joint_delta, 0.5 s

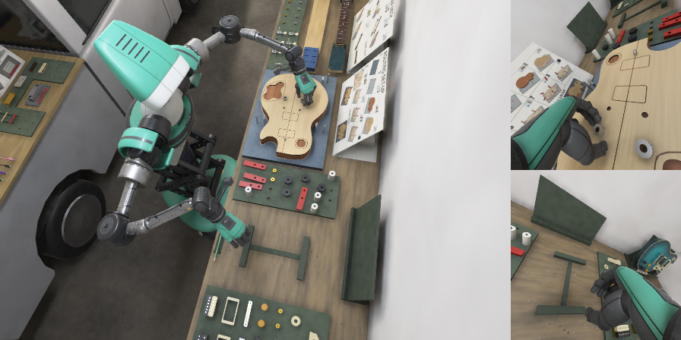R joints 114 92 -85 119 72 -86 51, 453 -416 206, -1 1 -100, 91 -42 -1, 28, tips 15 25 124, 21 68 125, 4 69 125, -12 69 122, -27 71 109. L joints 86 65 -78 90 100 -58 -25, 568 283 72, -1 1 -100, -70 71 1, 36, tips 15 -20 124, 24 -71 125, 6 -71 125, -10 -42 61, -22 -40 55. Torso joints 232. Base. Camera 656 -664 1303, -16 40 -90, 97 22 -8

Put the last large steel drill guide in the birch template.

R500501500500500500499501t500500501i499500500m500500500r500501500l500501500 L524493513516491470535499t500497501i500498501m501500500r500500505l501500504 B500500500
